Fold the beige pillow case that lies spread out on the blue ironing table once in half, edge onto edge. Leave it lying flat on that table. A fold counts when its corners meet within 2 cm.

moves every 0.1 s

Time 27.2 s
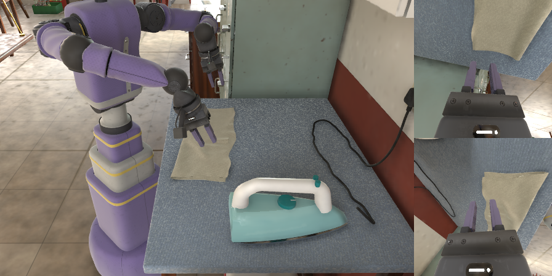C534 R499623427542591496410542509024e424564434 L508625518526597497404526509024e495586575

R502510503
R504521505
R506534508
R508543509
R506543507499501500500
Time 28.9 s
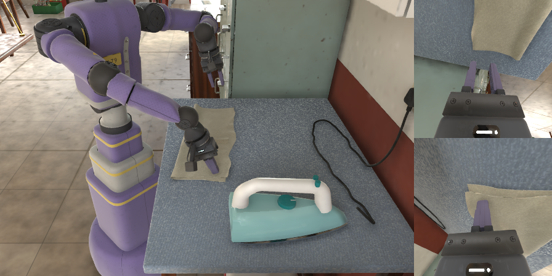C534 R504651431542591496410542509000e434584443 L508625518526597497404526509024e495586575

hold
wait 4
R498499501
hold
R496500501
R494499501
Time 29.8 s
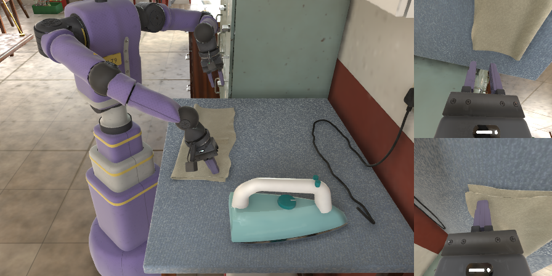C534 R504651431542591496410542509000e434584443 L508625518526597497404526509024e495586575

R493499501
R492499501
R493499501
R494500501
hold
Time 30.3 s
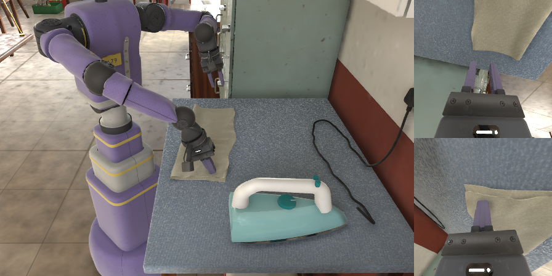C534 R502651431542591496410542509000e432583440 L508625518526597497404526509024e495586575

hold
hold
R496490502
R494479502500500500524
R494467501
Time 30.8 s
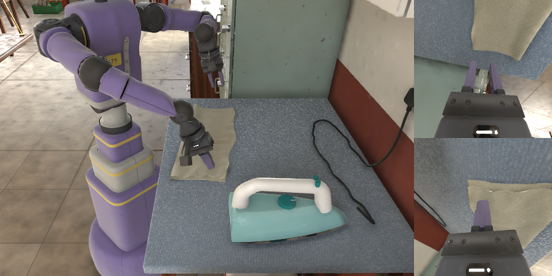C534 R501645431542591495410542509000e430579438 L508625518526597497404526509024e495586575

R493460501
R492458501
R492461502
R494470502
R496481501
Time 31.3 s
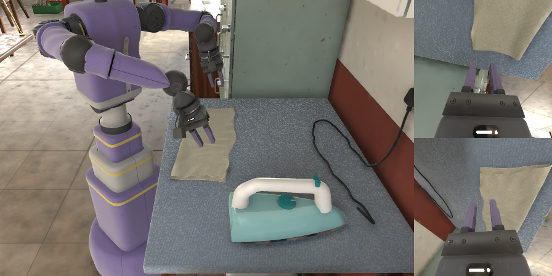C534 R498626431542591495410542509024e425565434 L508625518526597497404526509024e495586575

R497491500
hold
R498499501
hold
hold
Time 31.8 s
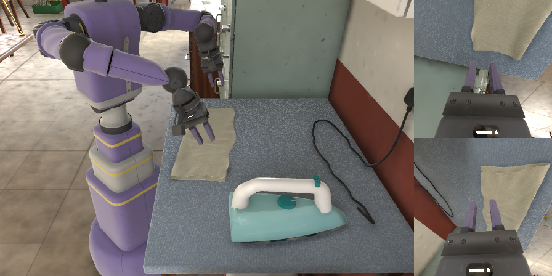C534 R498625431542591495410542509024e424564434 L508625518526597497404526509024e495586575

hold
hold
hold
hold
hold
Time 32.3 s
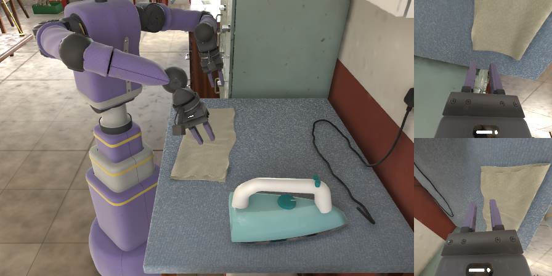C534 R498625431542591496410542509024e424564434 L508625518526597497404526509024e495586575

done
